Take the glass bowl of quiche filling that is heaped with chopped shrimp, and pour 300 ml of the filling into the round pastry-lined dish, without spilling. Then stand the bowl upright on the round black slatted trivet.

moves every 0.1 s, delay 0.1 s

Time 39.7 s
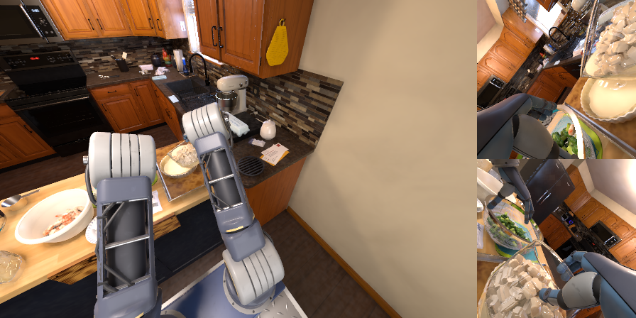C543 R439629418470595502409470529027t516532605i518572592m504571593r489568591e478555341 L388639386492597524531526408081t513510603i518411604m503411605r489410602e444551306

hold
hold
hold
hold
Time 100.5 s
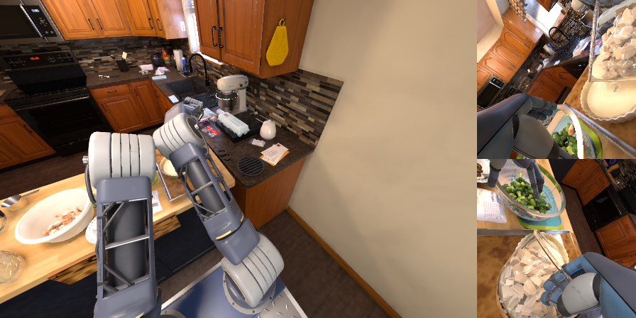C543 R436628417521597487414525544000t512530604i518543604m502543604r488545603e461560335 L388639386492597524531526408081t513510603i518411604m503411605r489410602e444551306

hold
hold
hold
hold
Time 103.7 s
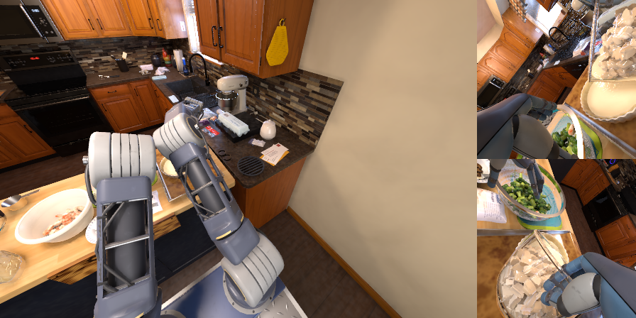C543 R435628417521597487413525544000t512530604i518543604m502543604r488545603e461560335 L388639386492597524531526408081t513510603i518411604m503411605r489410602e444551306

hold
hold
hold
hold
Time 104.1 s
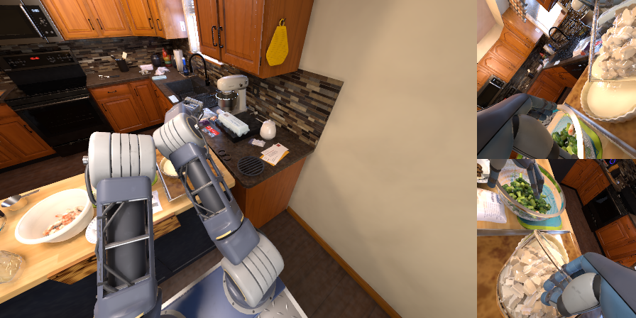C543 R435628417521597487413525544000t512530604i518543604m502543604r488545603e461560335 L388639386492597524531526408081t513510603i518411604m503411605r489410602e444551306

hold
hold
hold
hold
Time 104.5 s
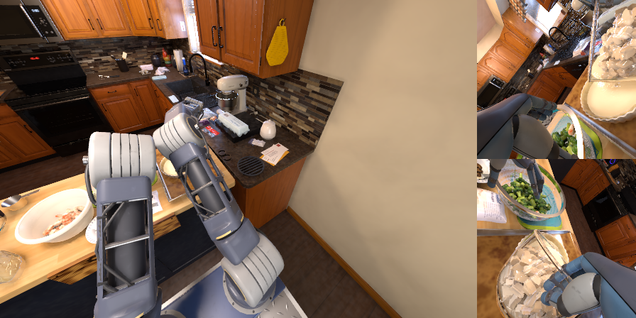C543 R435628417521597487413525544000t512530604i518543604m502543604r488545603e461560335 L388639386492597524531526408081t513510603i518411604m503411605r489410602e444551306

hold
hold
hold
hold
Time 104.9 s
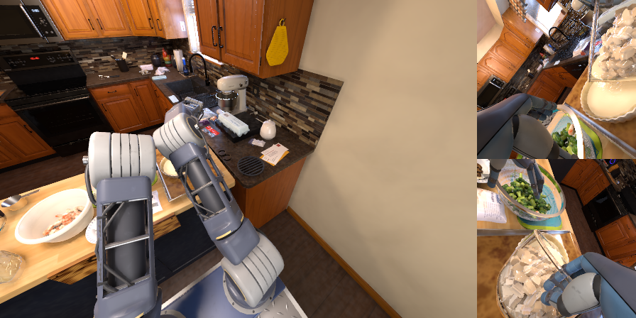C543 R435628417521597487413525544000t512530604i518543604m502543604r488545603e461560335 L388639386492597524531526408081t513510603i518411604m503411605r489410602e444551306

hold
hold
hold
hold
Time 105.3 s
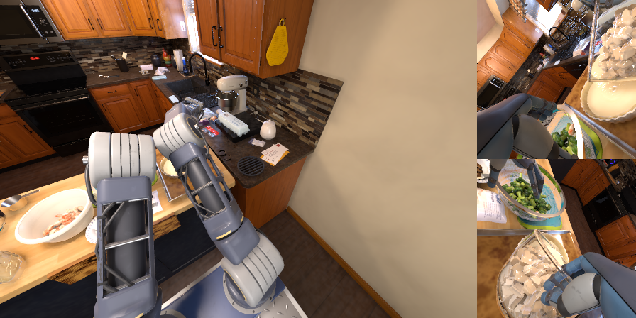C543 R435628417521597487413525544000t512530604i518543604m502543604r488545603e461560335 L388639386492597524531526408081t513510603i518411604m503411605r489410602e444551306

hold
R499492500501500501500
R498492500
R498491501501500500500
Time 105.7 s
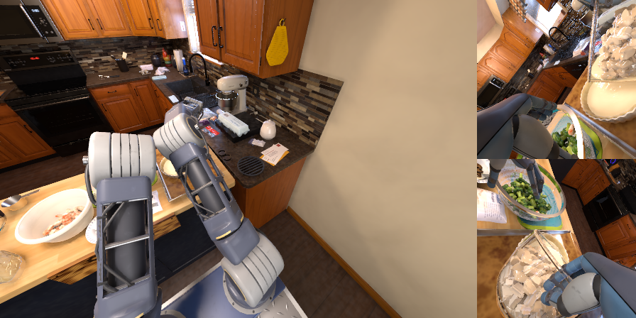C543 R435628417522597487414525543000t512530604i518543604m502543604r488545603e461560335 L388639386492597524531526408081t513510603i518411604m503411605r489410602e444551306

R497491501501500500500
R496490501501500500500
R497490501501500499500
R497490501501500499500
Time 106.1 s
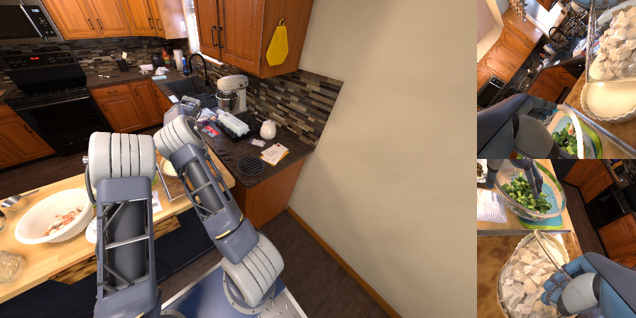C543 R434628417524596486414528543000t512530604i518543604m502543605r488546603e460562336 L388639386492597524531526408081t513510603i518411604m503411605r489410602e444551306

R497491501500500500500
R496491501500500500500
R496491501501500500500
R497491501501500500500
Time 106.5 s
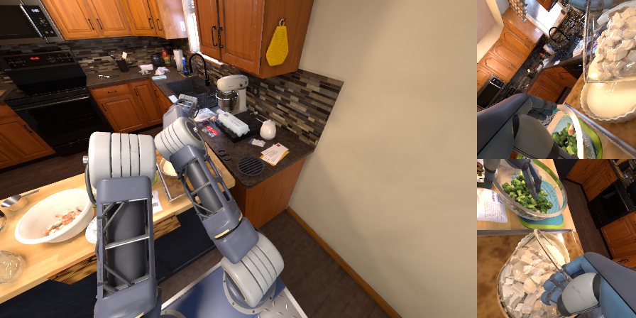C543 R433627418527595484415531542000t512531604i518543604m502544605r488546603e459564338 L388639386492597524531526408081t513510603i518411604m503411605r489410602e444551306

R498491501501500500500
R499492500
hold
hold
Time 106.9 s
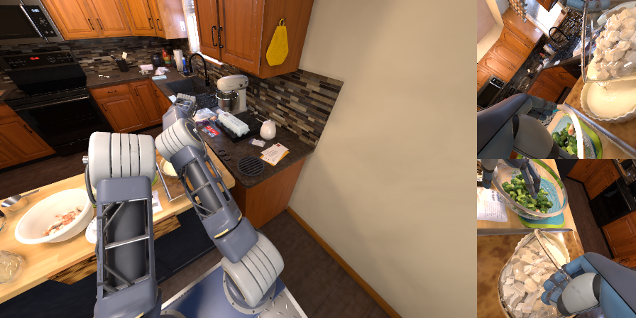C543 R432626419529595484415533542000t512531604i518543604m502544605r488546603e459565339 L388639386492597524531526408081t513510603i518411604m503411605r489410602e444551306

hold
hold
hold
hold
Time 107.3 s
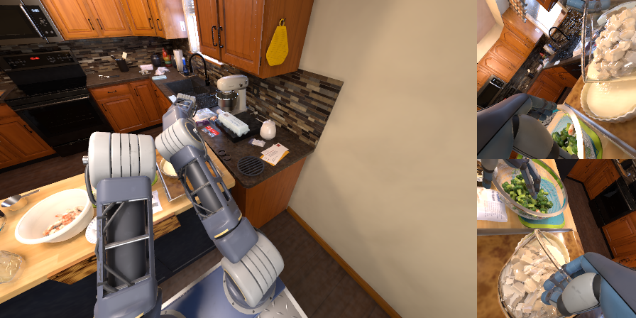C543 R432626419528595484415533542000t512531604i518543604m502544605r488546603e459565338 L388639386492597524531526408081t513510603i518411604m503411605r489410602e444551306

hold
hold
hold
hold
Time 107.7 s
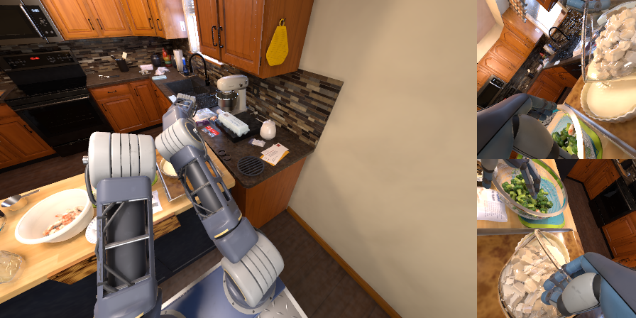C543 R432626419529595484415533542000t512531604i518543605m502544605r488546603e459565338 L388639386492597524531526408081t513510603i518411604m503411605r489410602e444551306

hold
hold
hold
hold
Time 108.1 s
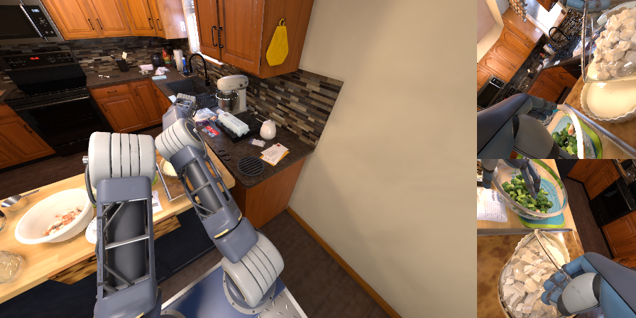C543 R432626419529595484415533542000t512531604i518543604m502544605r488546603e459565338 L388639386492597524531526408081t513510603i518411604m503411605r489410602e444551306

hold
hold
hold
hold
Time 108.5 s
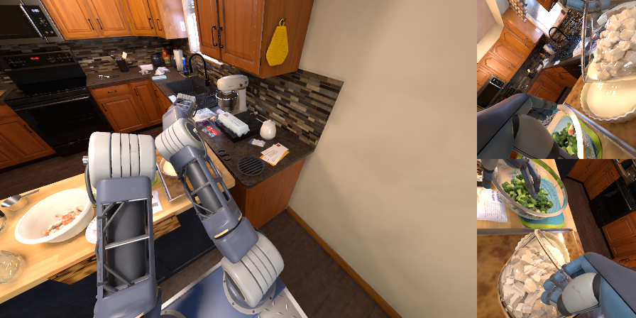C543 R432626419529595484415533542000t512531604i518543605m502544605r488546603e459565338 L388639386492597524531526408081t513510603i518411604m503411605r489410602e444551306

hold
hold
hold
hold
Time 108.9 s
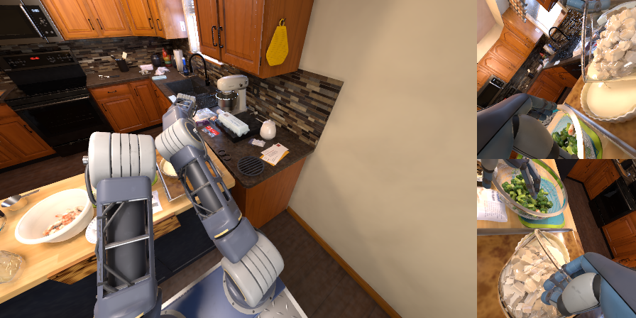C543 R432626419529595484415533542000t512531604i518543605m502544605r488546603e459565338 L388639386492597524531526408081t513510603i518411604m503411605r489410602e444551306

hold
hold
hold
hold
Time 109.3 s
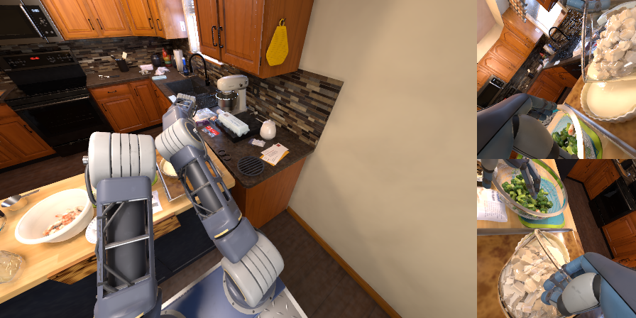C543 R432626419529595484415533542000t512531604i518543604m502544605r488546603e459565338 L388639386492597524531526408081t513510603i518411604m503411605r489410602e444551306

hold
hold
hold
hold
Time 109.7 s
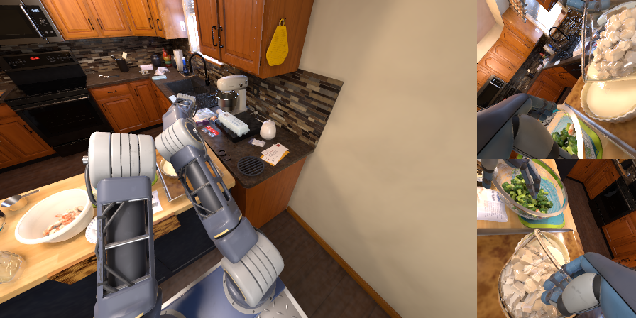C543 R432626419529595484415533542000t512531604i518543605m502544605r488546603e459565338 L388639386492597524531526408081t513510603i518411604m503411605r489410602e444551306

hold
hold
hold
hold
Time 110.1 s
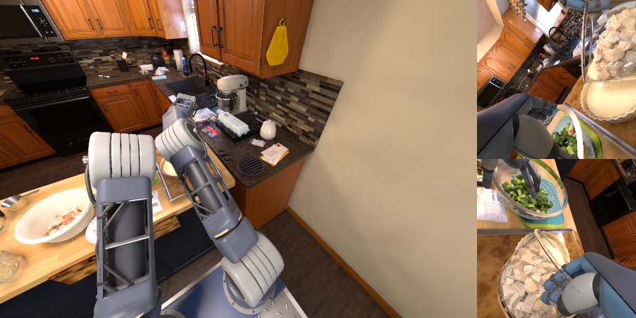C543 R432626419529595484415533542000t512531604i518543604m502544605r488546603e459565338 L388639386492597524531526408081t513510603i518411604m503411605r489410602e444551306

hold
hold
hold
hold
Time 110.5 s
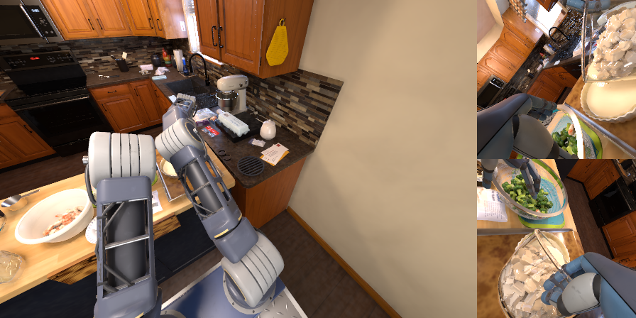C543 R432626419529595484415533542000t512531604i518543604m502544605r488546603e459565338 L388639386492597524531526408081t513510603i518411604m503411605r489410602e444551306

hold
hold
hold
hold
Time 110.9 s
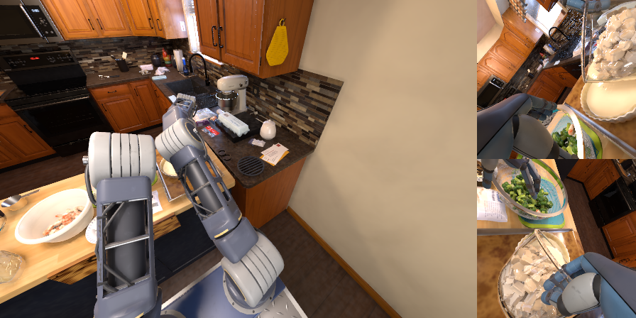C543 R432626419529595484415533542000t512531604i518543604m502544605r488546603e459565338 L388639386492597524531526408081t513510603i518411604m503411605r489410602e444551306

hold
hold
hold
hold
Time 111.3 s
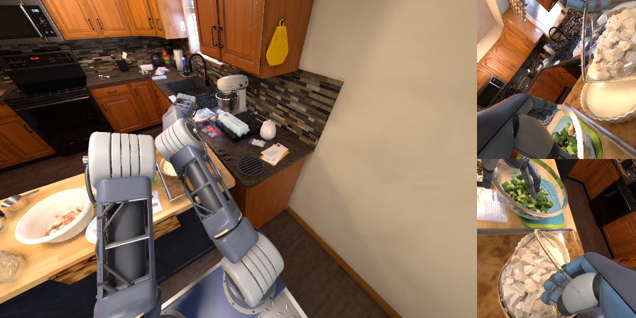C543 R432626419529595484415533542000t512531604i518543604m502544605r488546603e459565338 L388639386492597524531526408081t513510603i518411604m503411605r489410602e444551306

hold
hold
hold
hold
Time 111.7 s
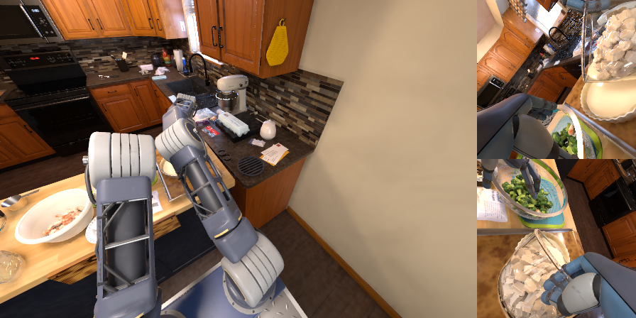C543 R432626419529595484415533542000t512531604i518543604m502544605r488546603e459565338 L388639386492597524531526408081t513510603i518411604m503411605r489410602e444551306

hold
hold
hold
hold
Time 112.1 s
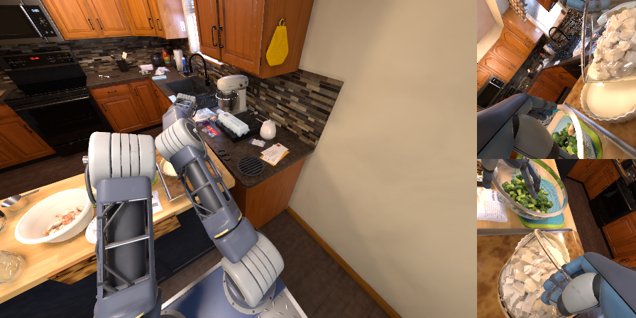C543 R432626419528595484415533542000t512531604i518543604m502544605r488546603e459565338 L388639386492597524531526408081t513510603i518411604m503411605r489410602e444551306

hold
hold
hold
hold
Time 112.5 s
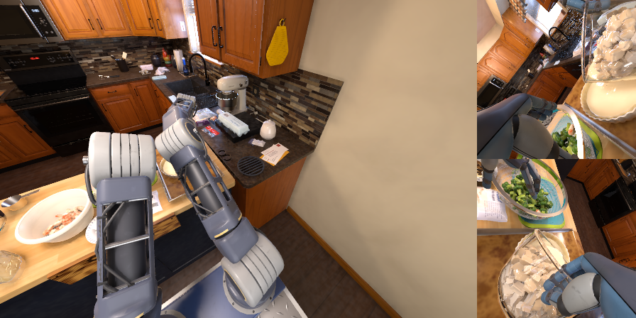C543 R432626419529595484415533542000t512531604i518543604m502544605r488546603e459565338 L388639386492597524531526408081t513510603i518411604m503411605r489410602e444551306

hold
hold
hold
hold
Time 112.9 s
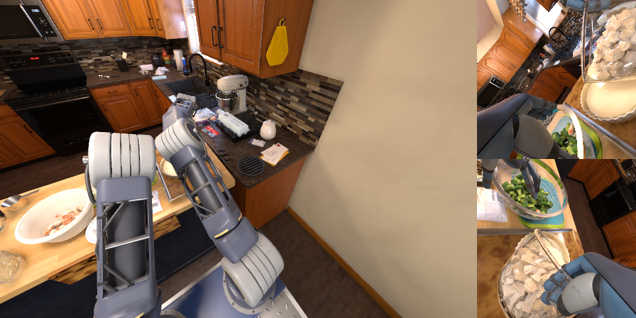C543 R432626419528595484415533542000t512531604i518543604m502544605r488546603e459565338 L388639386492597524531526408081t513510603i518411604m503411605r489410602e444551306

hold
hold
hold
hold
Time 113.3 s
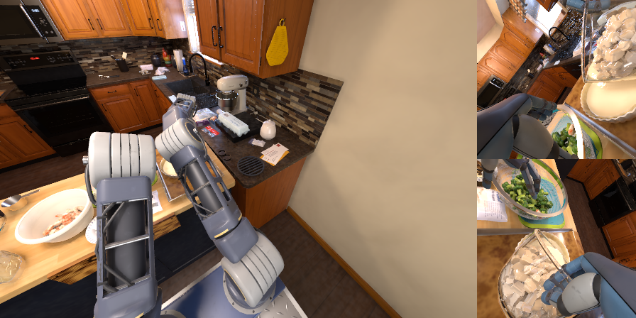C543 R432626419528595484415533542000t512531604i518543604m502544605r488546603e459565338 L388639386492597524531526408081t513510603i518411604m503411605r489410602e444551306

hold
hold
hold
hold
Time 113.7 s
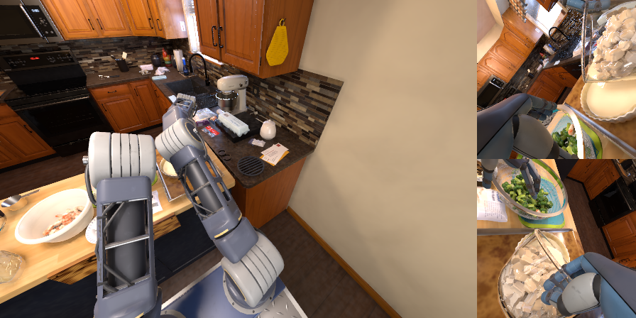C543 R432626419529595484415533542000t512531604i518543604m502544605r488546603e459565338 L388639386492597524531526408081t513510603i518411604m503411605r489410602e444551306

hold
hold
hold
hold
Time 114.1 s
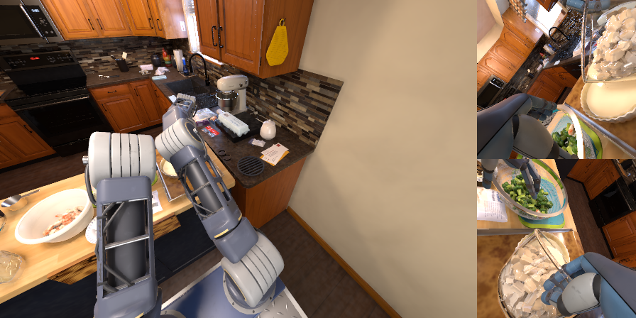C543 R432626419528595484415533542000t512531604i518543604m502544605r488546603e459565338 L388639386492597524531526408081t513510603i518411604m503411605r489410602e444551306

hold
hold
hold
hold
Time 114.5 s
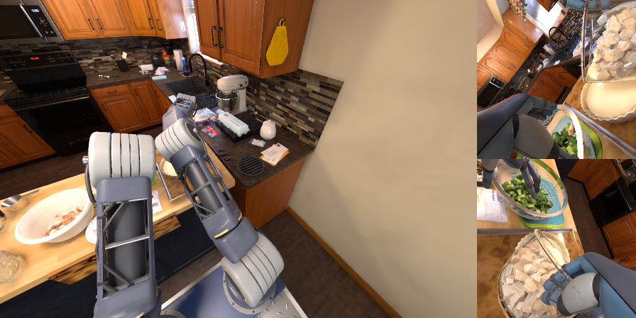C543 R432626419528595484415533542000t512531604i518543604m502544605r488546603e459565338 L388639386492597524531526408081t513510603i518411604m503411605r489410602e444551306

hold
hold
hold
hold
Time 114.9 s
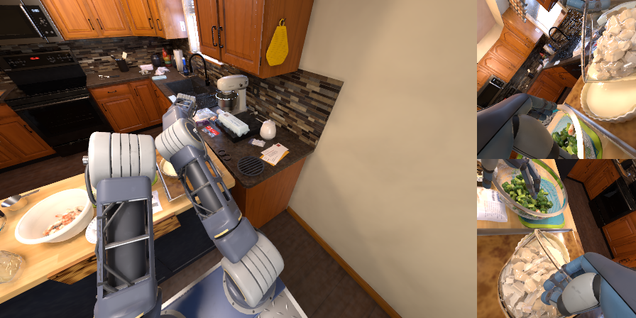C543 R432626419529595484415533542000t512531604i518543604m502544605r488546603e459565338 L388639386492597524531526408081t513510603i518411604m503411605r489410602e444551306

hold
hold
hold
hold
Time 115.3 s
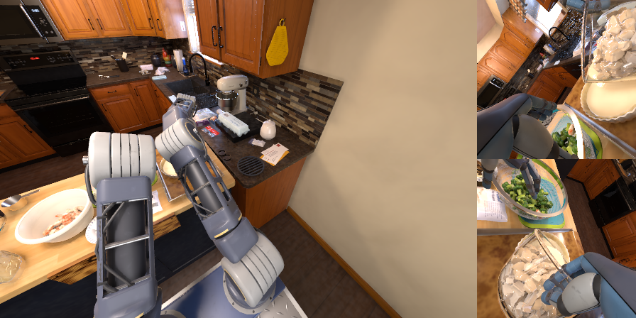C543 R432626419528595484415533542000t512531604i518543604m502544605r488546603e459565338 L388639386492597524531526408081t513510603i518411604m503411605r489410602e444551306

hold
hold
hold
hold
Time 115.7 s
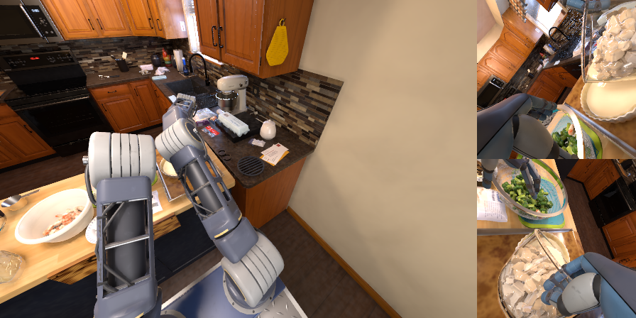C543 R432626419528595484415533542000t512531604i518543604m502544605r488546603e459565338 L388639386492597524531526408081t513510603i518411604m503411605r489410602e444551306

hold
hold
hold
hold
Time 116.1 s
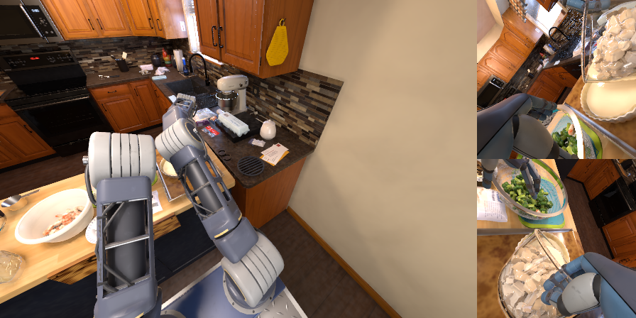C543 R432626419528595484415533542000t512531604i518543604m502544605r488546603e459565338 L388639386492597524531526408081t513510603i518411604m503411605r489410602e444551306

hold
R502492498502500503500
R504492497502500504500
R506492496503500506500
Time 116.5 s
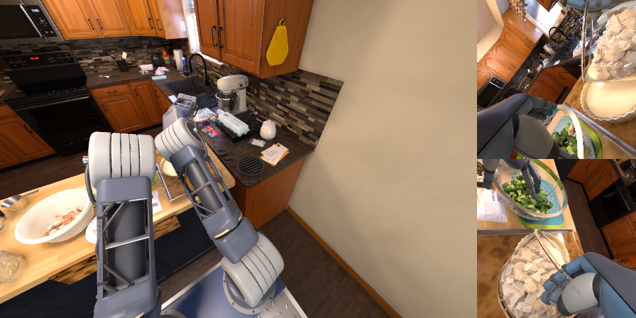C543 R433626418527595485415531542000t512531604i518543604m502544605r488546603e459565338 L388639386492597524531526408081t513510603i518411604m503411605r489410602e444551306

R508493495504500507500
R510492495505500508500
R510492495505500508500
R509492495505501508500
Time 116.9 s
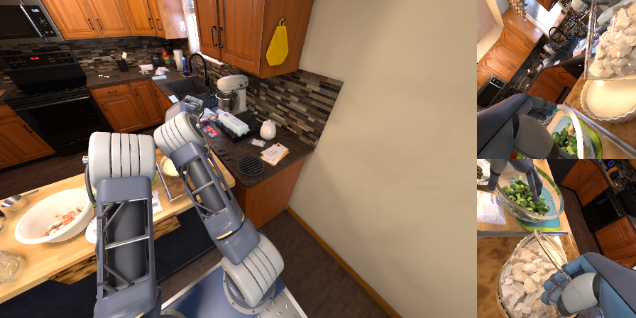C543 R436627417519597488413522543000t512531604i518543604m502544605r488546603e462559335 L388639386492597524531526408081t513510603i518411604m503411605r489410602e444551306

R508492495505501508500
R506492496504500507500
R505492497503500506500
R508492499
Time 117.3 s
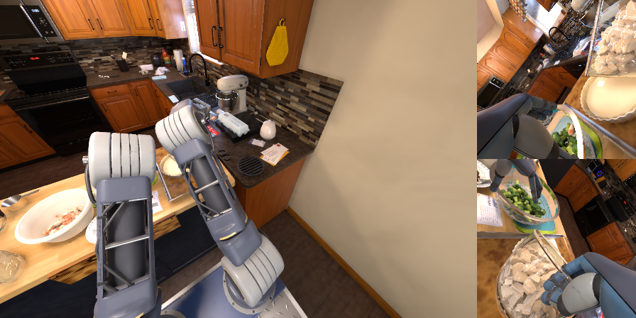C543 R439627415512599492412514545000t512531604i518543604m502544605r488546603e466553332 L388639386492597524531526408081t513510603i518411604m503411605r489410602e444551306

R511491501502501503500
R516490503502502503500
R519490505502502503500
R523489506502503503500
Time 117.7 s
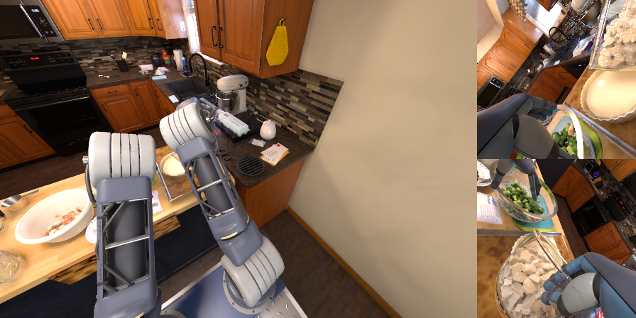C543 R445626416510599493412512546000t512531604i518543604m502544605r488546603e468552333 L388639386492597524531526408081t513510603i518411604m503411605r489410602e444551306

R526490506502503503500
R530490506503503503500
R532490507503503503500
R535490508502504503500
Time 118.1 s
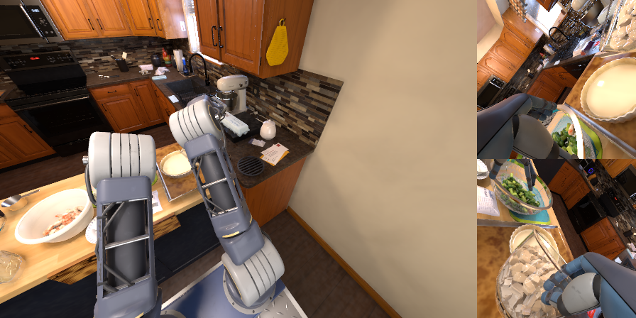C543 R456625419508599493414511550000t512530604i518543604m502544605r488546603e474550334 L388639386492597524531526408081t513510603i518411604m503411605r489410602e444551306

R536492509502504503500
R536494509503504503500
R536495509503504503500
R536497508502504503500
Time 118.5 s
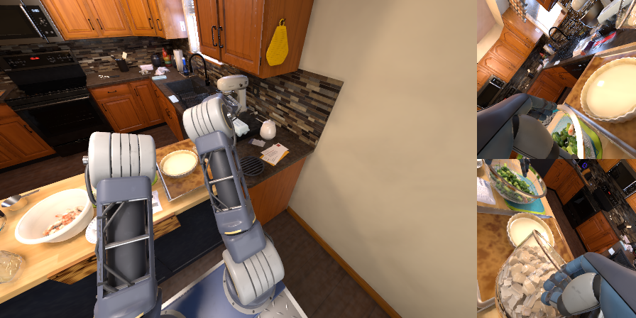C543 R472625423507600494417509555000t512530604i518543604m502543605r488546603e480550337 L388639386492597524531526408081t513510603i518411604m503411605r489410602e444551306

R536500508502504503500e512507513
R536502508502504503500e512508513
R535503508503504503500e516508513
R536503508503504503500e520507513
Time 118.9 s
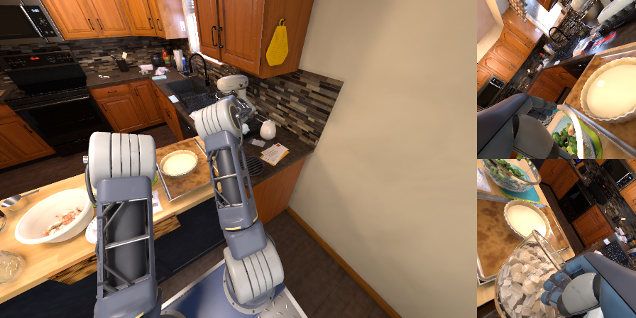C543 R488629427505600493420508560000t512530604i518543604m502543605r488546603e486553342 L388640386492597524531526408081t513510603i518411604m503411605r489410602e444551306

R536504508503504503500e520508513
R535503508503504503500e520508512
R533504507503504502500e520509512
R530503507503504502500e519508510
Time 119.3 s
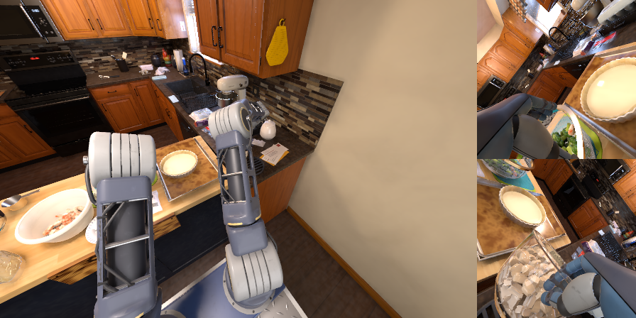C543 R503634431504600494424507564000t512530604i518543604m502543605r488546603e493558348 L388639386492597524531526408081t513510603i518411604m503411605r489410602e444551306

R526503506503503503500e518508509
R523501505503502503500e516508508
R519501504503502502500e514506506
R516499503503502502500e512505505
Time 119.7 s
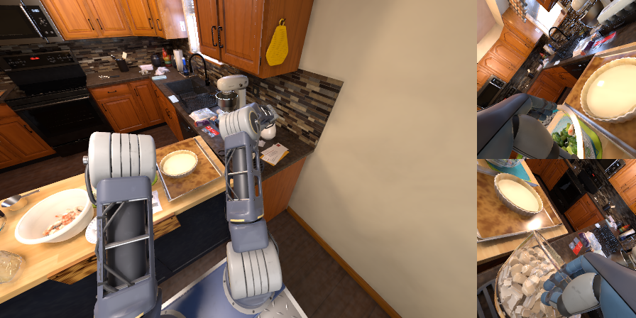C543 R515638434503600494426506567000t511530604i518543604m502543604r488545603e500562352 L388639386492597524531526408081t513510603i518411604m503411605r489410602e444551306

R513497502e510504504
R507494500503501503500e508500502
R502493499e505498500
R499492499503500502500e502497499
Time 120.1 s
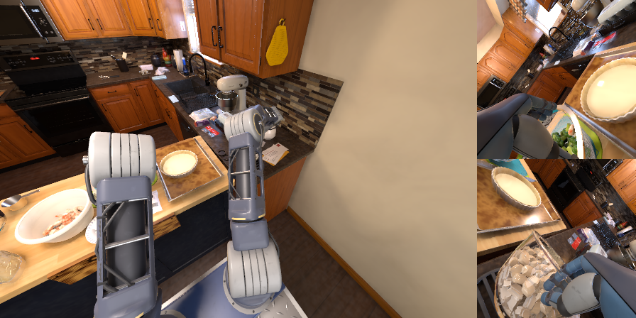C543 R519640435502600494428506569001t511530604i518543604m502543604r488545603e503565354 L388639386492597524531526408081t513510603i518411604m503411605r489410602e444551306

Re502498499
Re503498499
Re503498499
Re503498499
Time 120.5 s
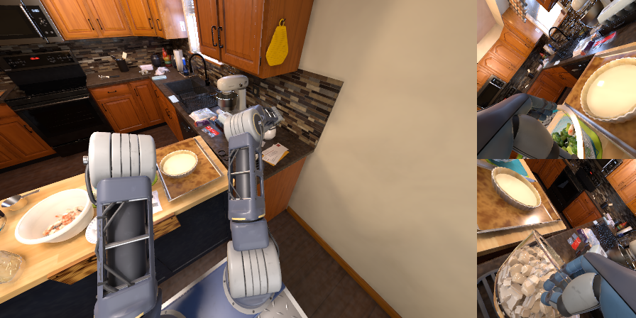C543 R519640435503600495428506569000t512530604i518543604m502543604r488545603e503565354 L388639386492597524531526408081t513510603i518411604m503411605r489410602e444551306

Re503498499
Re503498499
Re503498499
Re503498499
